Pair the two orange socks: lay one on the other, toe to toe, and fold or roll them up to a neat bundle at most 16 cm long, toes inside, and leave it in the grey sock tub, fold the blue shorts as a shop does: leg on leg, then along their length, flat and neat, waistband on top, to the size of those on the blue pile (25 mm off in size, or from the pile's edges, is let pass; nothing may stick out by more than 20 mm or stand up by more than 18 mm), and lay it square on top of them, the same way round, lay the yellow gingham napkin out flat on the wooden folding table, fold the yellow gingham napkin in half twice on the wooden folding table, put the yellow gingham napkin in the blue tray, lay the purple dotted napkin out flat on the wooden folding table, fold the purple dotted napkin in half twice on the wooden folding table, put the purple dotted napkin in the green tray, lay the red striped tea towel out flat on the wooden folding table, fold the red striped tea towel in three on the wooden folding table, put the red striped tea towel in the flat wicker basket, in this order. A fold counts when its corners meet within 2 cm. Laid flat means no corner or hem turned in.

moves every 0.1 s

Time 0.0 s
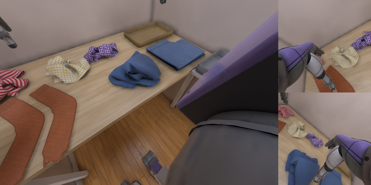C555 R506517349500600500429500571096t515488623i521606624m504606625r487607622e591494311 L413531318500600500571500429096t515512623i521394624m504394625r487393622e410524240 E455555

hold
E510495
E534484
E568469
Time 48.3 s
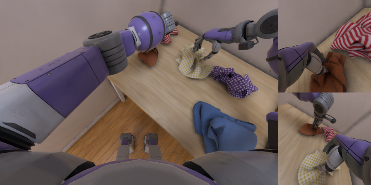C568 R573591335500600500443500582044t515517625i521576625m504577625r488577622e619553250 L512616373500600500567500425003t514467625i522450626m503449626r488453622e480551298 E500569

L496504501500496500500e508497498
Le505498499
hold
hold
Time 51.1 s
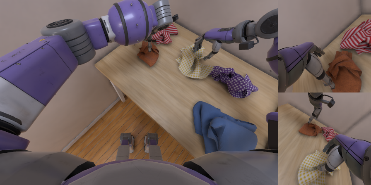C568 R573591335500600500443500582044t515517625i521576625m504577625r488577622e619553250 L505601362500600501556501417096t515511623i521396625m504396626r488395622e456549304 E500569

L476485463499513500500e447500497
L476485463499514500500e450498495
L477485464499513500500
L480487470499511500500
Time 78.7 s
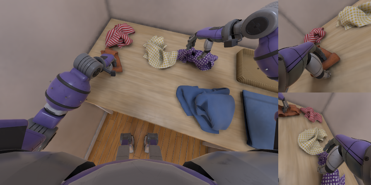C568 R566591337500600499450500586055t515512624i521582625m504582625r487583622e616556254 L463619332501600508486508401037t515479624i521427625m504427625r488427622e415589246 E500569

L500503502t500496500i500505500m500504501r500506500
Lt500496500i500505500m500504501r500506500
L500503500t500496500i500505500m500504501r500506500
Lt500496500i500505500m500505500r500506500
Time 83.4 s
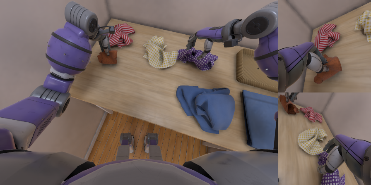C568 R566591337500600499450500586055t515512624i521582625m504582625r487583622e616556254 L459602349502599483510483402003t514465626i520448626m505446625r487452622e425582273 E500569

L496502520491493499500
L495504519491493499500
L495506516493494499500
L496508513494495499500
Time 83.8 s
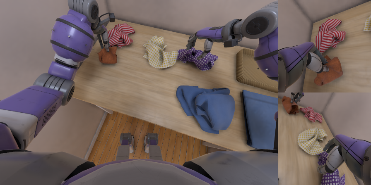C568 R566591337500600499450500586055t515512624i521582625m504582625r487583622e616556254 L457604356506596471519471406003t514465626i520448626m505446625r487452622e430577282 E500569

L497509511494496499500
L498509511494496499500
L498509511494496499500
L497509510494496499500
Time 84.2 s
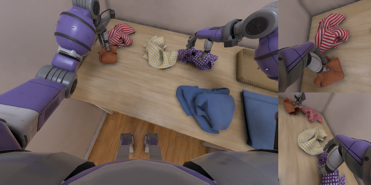C568 R566591337500600499450500586055t515512624i521582625m504582625r487583622e616556254 L456608361510592463523461411003t513465626i520448626m505446625r487452622e434573287 E500569

L498507508496497499500
L498505505497498499500
L499503502
L500501501
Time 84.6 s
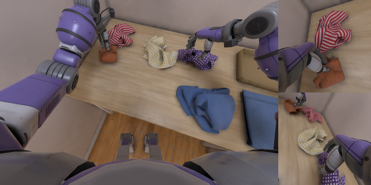C568 R566591337500600499450500586055t515512624i521582625m504582625r487583622e616556254 L456610363512591459525458413003t513465626i520448626m505446625r487452622e436570290 E500569

hold
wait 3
L500501501499500500500
L500503503498500499500
L500504505496500499500
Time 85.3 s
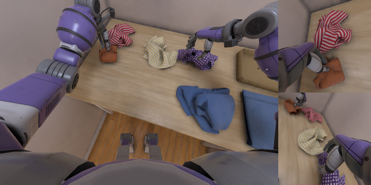C568 R566591337500600499450500586055t515512624i521582625m504582625r487583622e616556254 L456610363512590458525456414003t513465626i520448626m505446625r487452622e436569291 E500569

L499505505495500499500
L499505506495500499500
L500506505495500498500
L500504505496500498500
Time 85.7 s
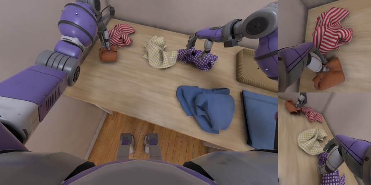C568 R566591337500600499450500586055t515512624i521582625m504582625r487583622e616556254 L456612365514586451524449417003t513465626i520448626m505446625r487452622e440564295 E500569

L499503503497500499500
L500502501
hold
hold
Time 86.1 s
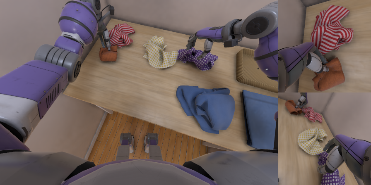C568 R566591337500600499450500586055t515512624i521582625m504582625r487583622e616556254 L456613366515585449523447419003t513465626i520448626m505446625r487452622e441562297 E500569

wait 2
Lt505466485i499519492m500507497
Lt504479492i500508497m500499499r500493501
Lt502501498i501489501m499488501r499484501
Lt502513498i500485499m500486500r500480501
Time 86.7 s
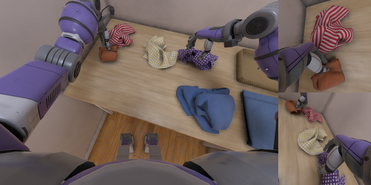C568 R566591337500600499450500586055t515512624i521582625m504582625r487583622e616556254 L456613366515585449523447419009t514466625i521444627m504439625r487441623e441562297 E500569

Lt502514499i500479500m500484501r501487499
Lt501514499i500484498m500491500r501492498
Lt500505500i500492499m500497500r500495499
Lt499500500i500499499
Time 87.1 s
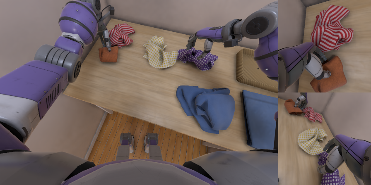C568 R566591337500600499450500586055t515512624i521582625m504582625r487583622e616556254 L456613366515585449523447419037t515480624i521427625m504428625r487429622e441562297 E500569

hold
Li500501500
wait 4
L499497502501500500500t500504500i500496500m500495500r500495500
L499493503502500501500t500510500i500490500m500490500r500489500
L499488504502500501500t500511500i500489500m500488500r500488500
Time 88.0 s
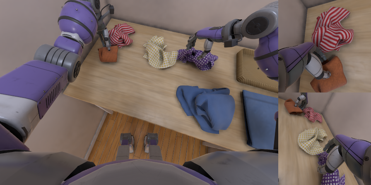C568 R566591337500600499450500586055t515512624i521582625m504582625r487583622e616556254 L455612367514586450524448418045t515483624i521423625m504423625r487423622e441562297 E500569

L500486504503500501500
L500484503504500501500m500497500
L502484501506501501500
L504484496508503502500
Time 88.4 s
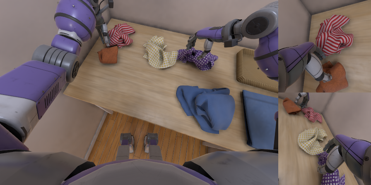C568 R566591337500600499450500586055t515512624i521582625m504582625r487583622e616556254 L456605368513589456524454414059t515490624i521416625m504416625r487415622e439563296 E500569

L506485491510504502500
L508485487512504502500
L509485485513505502500
L511485483514506502500
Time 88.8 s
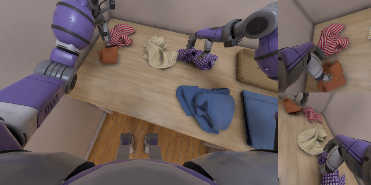C568 R566591337500600499450500586055t515512624i521582625m504582625r487583622e616556254 L459599364507596472519471406060t515490624i521416625m504416625r487415622e434571289 E500569

L511486483514506503500e486515481
L511486483514506503500
L510486484513505502500
L509489487510504501500
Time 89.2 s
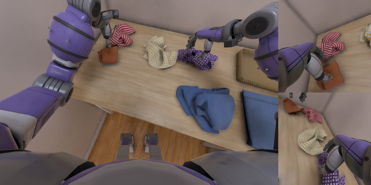C568 R566591337500600499450500586055t515512624i521582625m504582625r487583622e616556254 L463592357501600493512493401060t515490624i521416625m504416625r487415622e429577281 E500569

L507492491507504501500
L503496495504502501500
hold
hold
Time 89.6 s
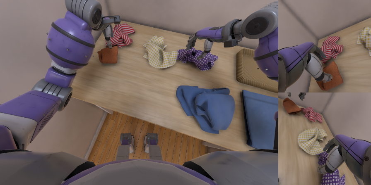C568 R566591337500600499450500586055t515512624i521582625m504582625r487583622e616556254 L465590355500600501509501400060t515490624i521416625m504416625r487415622e427579278 E500569

hold
E494500
E475498
E446496
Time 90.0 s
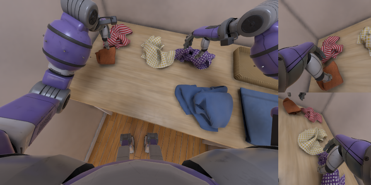C568 R560591341500600499445500584055t515512624i521582625m504582625r487583622e615556260 L458590353500600500514500401060t515490624i521416625m504416625r487415622e425579274 E497568

E413494
E384492
E361490
E347489
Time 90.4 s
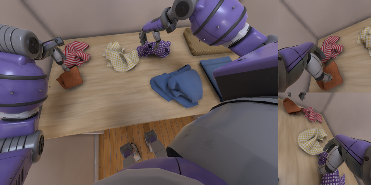C566 R503591355500600499412500547055t515512624i521582625m504582625r487583622e589556311 L408591318500600500560500420060t515490624i521416625m504416625r487415622e416580233 E468566

E344489
E351489
E367490
E392492
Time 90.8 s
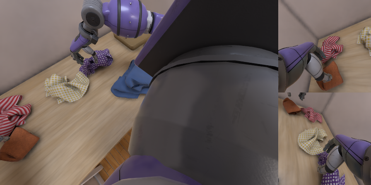C563 R432592333500600500401500486055t515512624i521582625m504582625r487583622e527557348 L377592246500600500595500470060t515490624i521416625m504416625r487415622e434580182 E432564

E423494
hold
hold
hold
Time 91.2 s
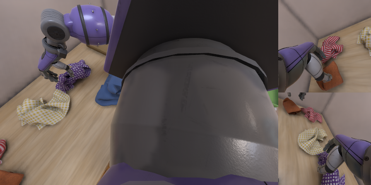C563 R413592316501600500406500467055t515512624i521582625m504582625r487583622e504557350 L377592220500600500600500490060t515490624i521416625m504416625r487415622e446581169 E421563

hold
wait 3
E502501
E518501
E544502
